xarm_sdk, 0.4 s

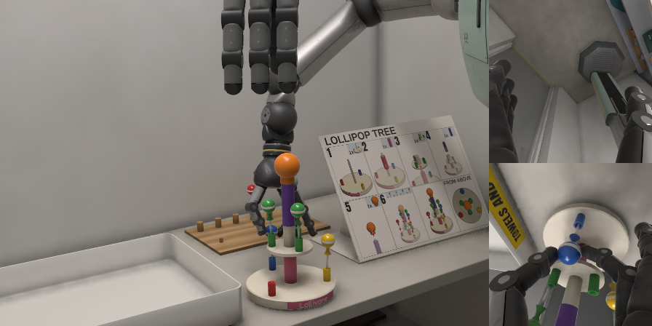R 477 -263 112, 6 33 -94, -80 -55 -25, 24, tips 0 -23 144, 23 78 145, 0 19 146, -23 87 141. L 390 402 506, 0 0 -100, 0 -100 0, 126, tips 0 76 145, 23 -74 147, 0 -74 147, -23 -74 147. Base. Camera 315 1023 562, 16 -96 -23, -99 -15 -4
right.set_servo_cartesian([477.2, -262.9, 111.5, -165.4, 13.6, -52.1])
right.set_gripper_position(163)
right.move_thumb(0.0, -22.8, 143.9)
right.move_index(23.0, 78.2, 145.3)
right.move_middle(0.0, 19.0, 145.6)
right.move_ring(-23.0, 86.8, 141.4)
left.set_servo_cartesian([389.6, 401.5, 506.1, 179.9, 0.1, 0.0])
left.set_gripper_position(850)
left.move_thumb(0.0, 75.7, 144.9)
left.move_index(23.0, -74.1, 146.5)
left.move_middle(0.0, -74.1, 146.5)
left.move_ring(-23.0, -74.1, 146.5)
base.move(0.0, 0.0, 0.0)

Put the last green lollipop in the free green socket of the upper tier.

right.set_servo_cartesian([496.4, -300.3, 117.5, -165.4, 13.6, -52.4])
right.set_gripper_position(373)
right.move_thumb(0.0, -38.1, 145.0)
right.move_index(23.0, 98.7, 132.3)
right.move_middle(0.0, 35.3, 146.8)
right.move_ring(-23.0, 96.4, 134.7)
left.set_servo_cartesian([389.6, 401.5, 506.2, 179.9, 0.1, 0.0])
